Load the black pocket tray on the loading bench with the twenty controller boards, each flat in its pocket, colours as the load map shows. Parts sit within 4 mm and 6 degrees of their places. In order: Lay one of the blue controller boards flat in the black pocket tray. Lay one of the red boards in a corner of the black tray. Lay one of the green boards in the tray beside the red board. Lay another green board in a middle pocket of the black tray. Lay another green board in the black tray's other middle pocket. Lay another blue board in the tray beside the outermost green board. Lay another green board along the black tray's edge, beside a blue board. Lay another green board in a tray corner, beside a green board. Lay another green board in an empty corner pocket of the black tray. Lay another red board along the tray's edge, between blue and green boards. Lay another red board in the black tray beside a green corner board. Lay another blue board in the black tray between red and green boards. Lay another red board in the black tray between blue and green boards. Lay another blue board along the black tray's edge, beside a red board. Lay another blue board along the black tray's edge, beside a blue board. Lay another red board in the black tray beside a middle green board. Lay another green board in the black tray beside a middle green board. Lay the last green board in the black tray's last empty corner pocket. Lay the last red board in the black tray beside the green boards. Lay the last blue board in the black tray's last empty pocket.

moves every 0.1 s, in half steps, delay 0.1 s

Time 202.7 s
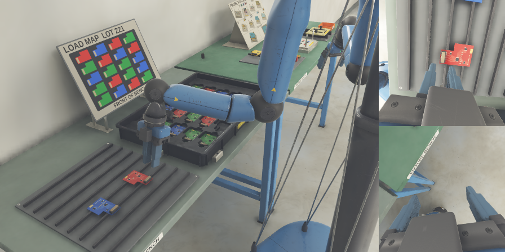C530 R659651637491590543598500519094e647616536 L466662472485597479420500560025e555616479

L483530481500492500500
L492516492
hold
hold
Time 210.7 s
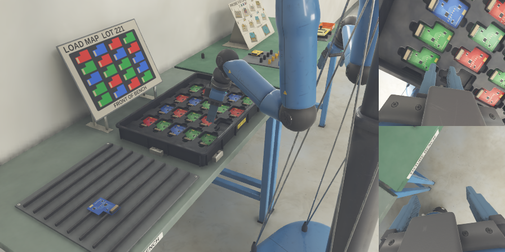C530 R659651637491590543598500519094e647616536 L515656530475597505520500598025e575615463

L430502415498470501500
L432502414499470503500
L433500416498468501500
L433500416498468501500
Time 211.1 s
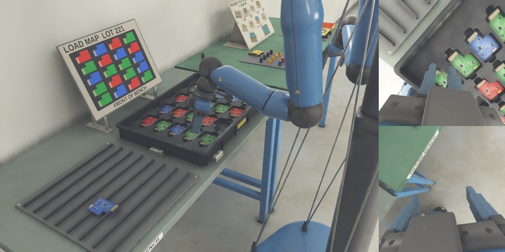C530 R659651637491590543598500519094e647616536 L501656511475597500496499600025e580615467

L431500417498470501500
L432500414498470501500
L432500414498468501500
L433500416498468501500
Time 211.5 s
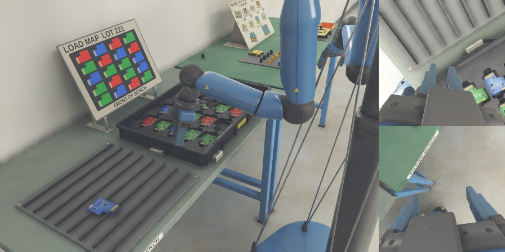C530 R659652637491590543598500519094e647616536 L486656493476597494473499596025e575616475

L433500416498470501500
L432502414498470501500
L432504414498468501500
L433506416498468501500
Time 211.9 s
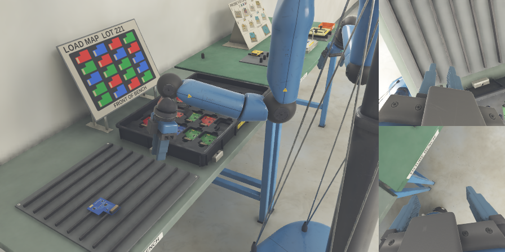C530 R659652637491590543598500519094e647616536 L471656474478597488451500587025e562617478

L433510416498470501500
L433514416498470501500
L433520418498468501500
L437526421498470501500
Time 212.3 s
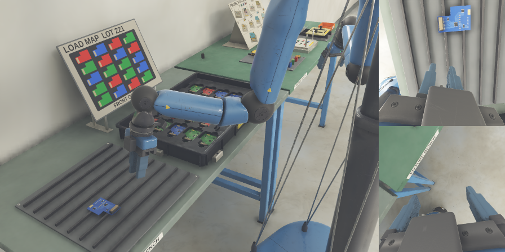C530 R659652637491590543598500519094e647616536 L457659455482597483432500573025e546615476

L444528433499476503500
L454528444499480503500
L470526461498484501500
L481520476500490500500
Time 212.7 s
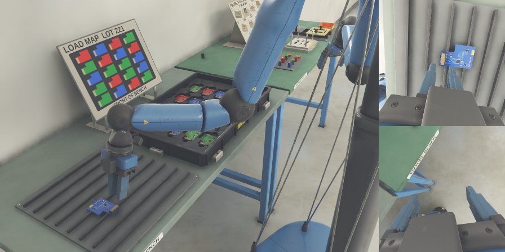C530 R659651637491590543598500519094e647616536 L445665440485597479419500559025e532610470

L491510489
L497502497
hold
hold
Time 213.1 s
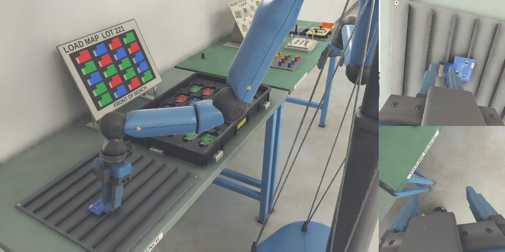C530 R659651637492590543598500519094e647616536 L442668437486597479417500555025e528609469

hold
hold
L500514500
L500526500
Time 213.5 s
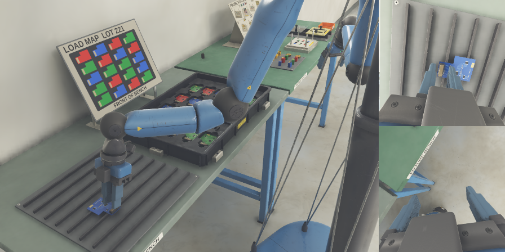C530 R659651637492590543598500519094e647616536 L442668437486597479417500555025e528609469

L500522500
L500512500
L500504500
hold
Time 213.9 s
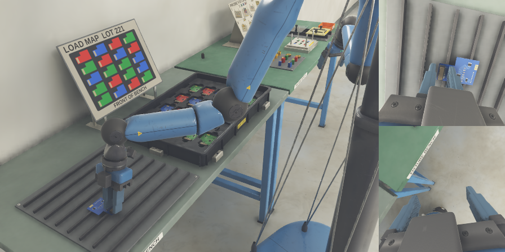C530 R659651637492590543598500519094e647616536 L442672437486597479417500555025e528609469

L500500500500500500475
hold
hold
hold
hold
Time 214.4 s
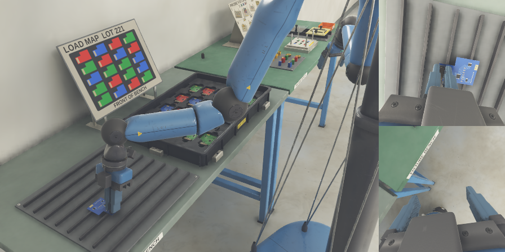C530 R659651637492590543598500519094e647616536 L442672437486597479417500555010e528609469

hold
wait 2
L500484500
L502466504500502500500
L510452518498510501500
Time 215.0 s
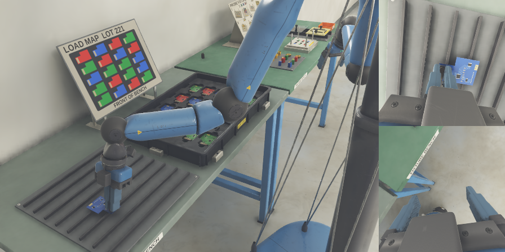C530 R659651637492590543598500519094e647616536 L442670437486597479417500555010e528609469

L520446535498518501500
L533452555498526501500
L545462572498534501500
L550472579499536503500
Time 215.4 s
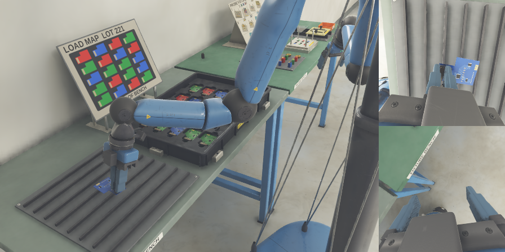C530 R659651637492590543598500519094e647616536 L448659446481596480427500568010e535612472

L551478580501536502500
L552486584500538500500
L555492585498538501500
L556496587499538503500
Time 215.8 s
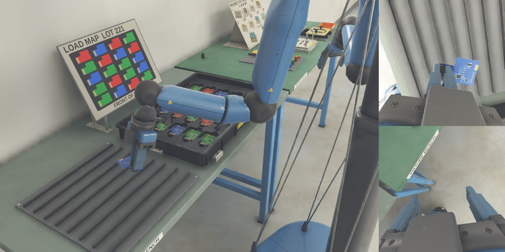C530 R659651637492590543598500519094e647616536 L459655465475596485449500586010e550615477

L558498588501538502500
L562498586501536502500
L565500587501536502500
L565502587501536502500
